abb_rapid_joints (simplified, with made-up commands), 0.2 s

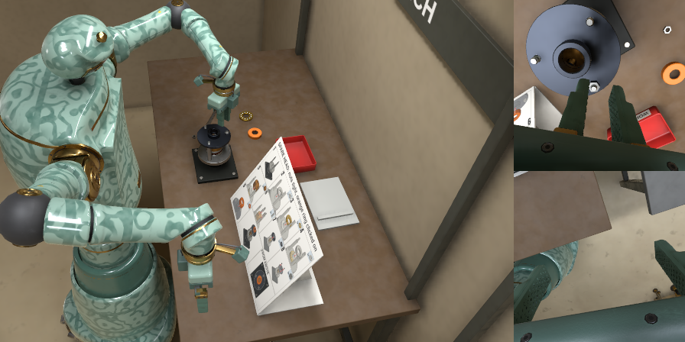R joints 12 129 -16 115 148 -82 33, 330 -465 320, 1 0 -100, 0 -100 0, 110. L joints 97 47 -96 115 122 -104 -118, 417 193 197, 0 0 -100, 63 78 0, 22. Torso joints 391. Base. Camera 347 -1014 1290, 10 66 -74, 99 -10 5
T_ROB_R: MoveAbsJ [12.0,129.2,-16.5,114.9,147.6,-81.9,33.5], v10, fine, tool0;
T_ROB_R: g_MoveTo 110.0;
T_ROB_L: MoveAbsJ [97.2,46.6,-96.1,115.1,122.3,-103.5,-118.3], v10, fine, tool0;
T_ROB_L: g_MoveTo 22.2;
Set_torso [390.6];
Set_base [0.0,0.0,0.0];

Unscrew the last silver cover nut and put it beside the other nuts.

T_ROB_R: MoveAbsJ [12.1,129.2,-16.5,115.0,147.6,-81.9,33.5], v10, fine, tool0;
T_ROB_L: MoveAbsJ [93.7,43.9,-93.8,112.4,120.5,-104.5,-131.7], v100, fine, tool0;
Set_base [0.0,-0.1,0.0];
